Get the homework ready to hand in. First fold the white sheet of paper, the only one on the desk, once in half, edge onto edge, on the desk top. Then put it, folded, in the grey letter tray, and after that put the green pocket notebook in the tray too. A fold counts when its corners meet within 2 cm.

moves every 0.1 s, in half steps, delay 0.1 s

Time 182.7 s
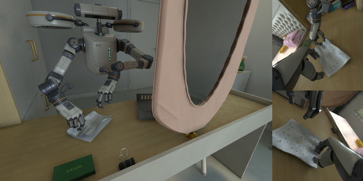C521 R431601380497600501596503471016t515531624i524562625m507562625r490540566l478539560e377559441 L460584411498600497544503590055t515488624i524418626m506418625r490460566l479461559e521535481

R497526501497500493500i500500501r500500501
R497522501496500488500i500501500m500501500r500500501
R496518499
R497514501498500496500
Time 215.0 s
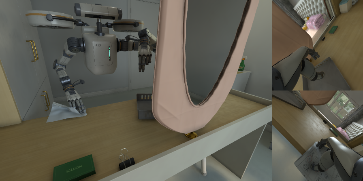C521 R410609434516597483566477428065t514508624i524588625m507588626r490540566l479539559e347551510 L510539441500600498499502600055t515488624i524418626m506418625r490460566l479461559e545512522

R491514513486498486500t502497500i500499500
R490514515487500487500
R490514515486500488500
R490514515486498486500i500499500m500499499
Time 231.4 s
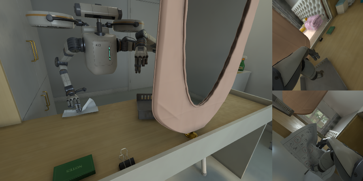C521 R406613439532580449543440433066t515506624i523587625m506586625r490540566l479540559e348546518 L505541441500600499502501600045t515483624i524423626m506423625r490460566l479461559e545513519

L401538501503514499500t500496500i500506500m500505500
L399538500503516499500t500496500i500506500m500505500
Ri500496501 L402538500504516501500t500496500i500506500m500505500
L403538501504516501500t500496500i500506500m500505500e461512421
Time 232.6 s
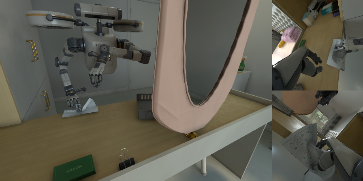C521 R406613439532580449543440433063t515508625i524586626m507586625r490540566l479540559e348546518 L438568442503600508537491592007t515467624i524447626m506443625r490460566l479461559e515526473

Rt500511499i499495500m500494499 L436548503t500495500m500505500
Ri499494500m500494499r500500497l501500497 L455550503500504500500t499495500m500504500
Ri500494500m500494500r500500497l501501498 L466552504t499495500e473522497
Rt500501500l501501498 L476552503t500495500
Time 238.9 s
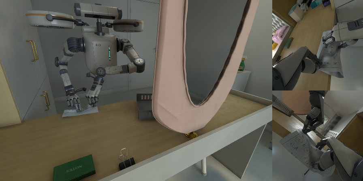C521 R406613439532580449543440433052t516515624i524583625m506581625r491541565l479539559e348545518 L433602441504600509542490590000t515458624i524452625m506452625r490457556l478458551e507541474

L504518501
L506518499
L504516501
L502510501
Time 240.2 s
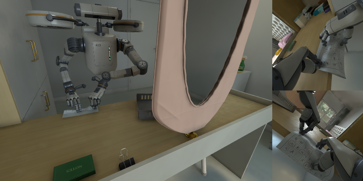C521 R406611439524590464549456425061t515509624i524586625m506585625r490541566l479539559e349544521 L435606440496600492547509588000t515458624i524452625m506452625r490457556l478458551e514547482

R508488484530498520500 L509502494477508513500
R509490482528496519500 L508502491477506513500
R509492479528496519500 L508502491476506515500
R510492478528498519500 L510502492478508514500e516516542
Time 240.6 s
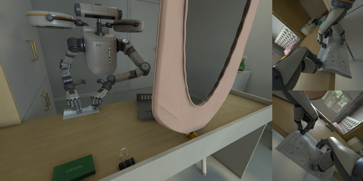C521 R407609436512598482555478419065t515507624i524587625m506587625r490541566l479539560e354552519 L436606439486596477550527582000t515458624i524452625m506452625r490457556l478458551e519551492

R510492478527498518500 L511502488487504508500
R511494476525496517500m499503501 L508502484
R511496476522496514500 L508500484500500500500
R511496476519498515500 L508500484
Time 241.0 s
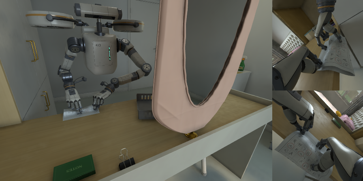C521 R409606432498600504558504419064t515507624i524587625m506585625r490541566l479539560e356562504 L438606436477591466550541576000t515458624i524452625m506452625r490457556l478458551e521553497

R511498476516498513500m500505501 L508500484
R511498476513496509500 L507502486
R507500483 L505502489
R505502489503498502500m500505500 L504500491
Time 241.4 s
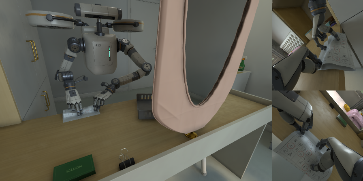C521 R410605428490599514558517421064t515507624i524587625m506585625r490541566l479539560e359568489 L439606433477591466550541576000t515458624i524452625m506452625r490457556l478458551e521552496

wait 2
Ri500499500
hold
R501504498m501504500
Ri499499500
hold
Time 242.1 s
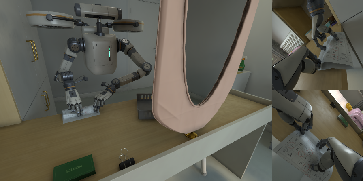C521 R411605426488598516559520422065t515507624i524587625m506587625r490541566l479539560e360568486 L440606431477591466550541576000t515458624i524452625m506452625r490457556l478458551e521552495

Rm500503501
hold
hold
hold
Ri501500500
Rm500503501
hold
hold
hold
Rm500502501
hold
hold
hold
hold
hold
hold
Rm500503500
hold
hold
hold
hold
hold
hold
Ri499500500m500502501
hold
hold
hold
Ri501500500
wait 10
R498502499 L501500498
R499500497 L501498496
R502496497 L502494494
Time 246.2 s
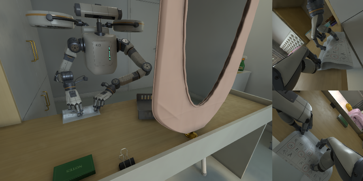C521 R411605426488598516559520422064t515507624i524586625m506587625r490541566l479539560e360568486 L440606431477591466550541576000t515458624i524452625m506452625r490457556l478458551e521552495

R503494495 L503492495
R504490491m500501500 L504490493
R505488489t500504500i500497500m500496499 L505488489
R505486489498500499500 L508484488
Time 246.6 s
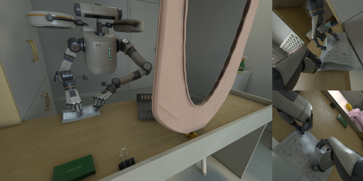C521 R412604425488598516559520422065t515507624i524586625m506589626r490541566l479539560e360568484 L440605430478591466550541576000t515458624i524452625m506452625r490457556l478458551e522550494

R502484489496500495500t500501500i500499500m500500499e506502499 L513478492
R490474493489500488500t500505500i499497500m500498500r500500499l500500499 L519466501
R478464497479500481500t499500500i500499500m500500501r500499500l500499500 L523456508
R471458500476500479500t500504500i500497500m500497500l500500499 L528452512t501495498i499500499m500501499
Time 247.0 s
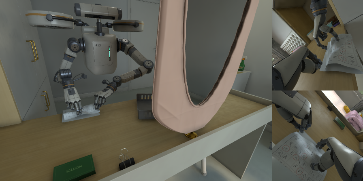C521 R412600423491599514560517421060t515510624i524584625m506586625r490541566l479539560e360568485 L443600428477591466550541576000t515458624i524452625m506452625r490457556l478458551e524546493

R473462501475500476500t500499500i500501500m500498500r500500501l501500500 L534452513504500498500t501499499i500499500m500499500r500501502l501501502e536446504
R472470503475502476500i500501500 L546450521508500496500i500499500r500501504l501501503e541428508
R468478508475504476500t500498500i500501500 L557450526510500492500t501497499l501501503e542418516
R469486511474504478500 L561450528512500493500e539414524
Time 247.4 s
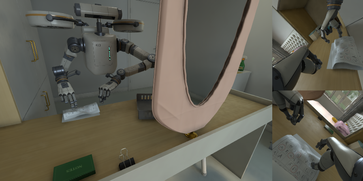C521 R406591422510599493560489421056t515512624i524583625m506583625r490540566l479539559e355562500 L451588432479592468551538577000t514459624i523452625m506451625r490458558l478459553e533534495

R469492511477504480500 L556454528512500493500
R479496506486504488500 L534472518i501498500
Lt501497499
L501500498
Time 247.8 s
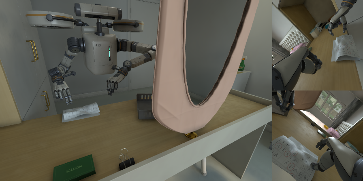C521 R401588423523595477555468423057t515511624i524583625m506583625r490540566l479539559e354555515 L462579438483595474552531580000t514459624i523452625m506450625r490458560l479460554e539519501

R500500500
hold
R502500501500498500500t500494500i500506500m500506500
R503502502502490501500t500482500i500518500m500518500
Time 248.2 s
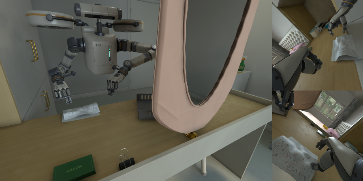C521 R401588423523595477555468423057t515511624i524583625m506583625r490540566l479539559e354555515 L463579438483595475552530580000t514459624i524453625m506450625r490458560l479460554e539518501

R507502504502482504500t500479499i500521499m500522500
R508502506504474505500 Lt500498499
R513502509506468506500 Li501497501
R513502509506464506500
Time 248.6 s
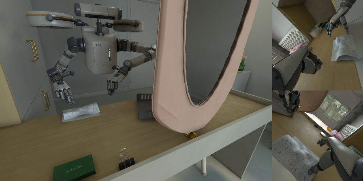C521 R402589424523595481565470430096t515490624i524604625m506604626r490540566l479539559e349553510 L463579437483595475552530580000t514459624i524453625m506450625r490458560l479460554e539518501

R514502507504464508500e471490450
R514502507503464507500 Li501498500
R516502508503464507500
R515502510503464509500 Lm500501500
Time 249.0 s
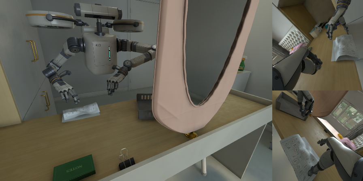C521 R405589426522597491583477449096t515489623i524605624m506606625r490540566l479539559e342550499 L463579437483595475552530580000t514459623i524451625m506450625r490458560l479460554e539518501

R515502510502464508500 Li500498500
R514502507502464508500
R513502509502466508500 Lm500501499
R515502510502464508500
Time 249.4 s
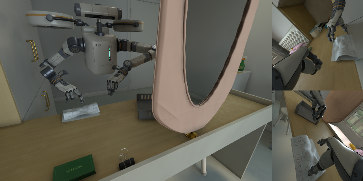C521 R408590429517598497594482471096t515489623i524605624m506606625r490540566l479539559e338547487 L463579437483595475552530580000t514459623i524452625m506451625r490458560l479460554e539518501

R517502511500464507500
R515502510500464507500
R515504510499464509500
R516502508497464508500
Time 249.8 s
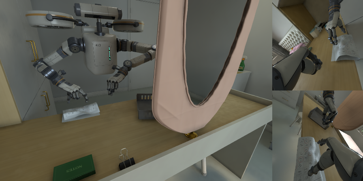C521 R412590431510599502599490501096t515489623i524605624m506606625r490540566l479539559e337544475 L463579437483595475552530580000t514460624i523452625m506451624r490458560l479460554e539518501

R515504510497464508500
R515506510497464508500
R515512510496466507500
R511524505498478503500
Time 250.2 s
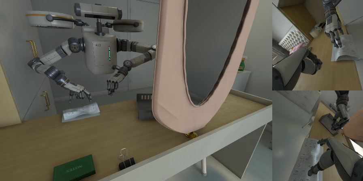C521 R415591433503600502596497529096t515489623i524605624m506606625r490540566l479539559e339542463 L463579437483595475552530580000t514460624i523452625m506451624r490458560l479460554e539518501

R508534503499488502500 Li501497500
R504534501
R502528497
R503524495
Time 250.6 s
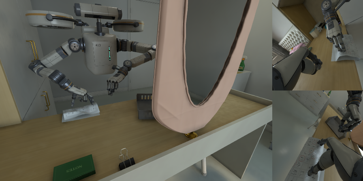C521 R416598434500600500592500540096t515489623i524605624m506606625r490540566l479539559e343546460 L463579437483595475552530580000t514460624i524452625m506451624r490458560l479460554e539518501

R503522495
R503520495
R503518492
R503518492
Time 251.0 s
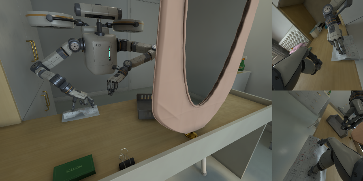C521 R417603433501600501592499540096t515489623i524605624m506606625r490540566l479539559e345548460 L463579437483595475552530580000t514460624i524452625m506451624r490458560l479460554e539518501

R503518495
R502512497
hold
Lt500498499
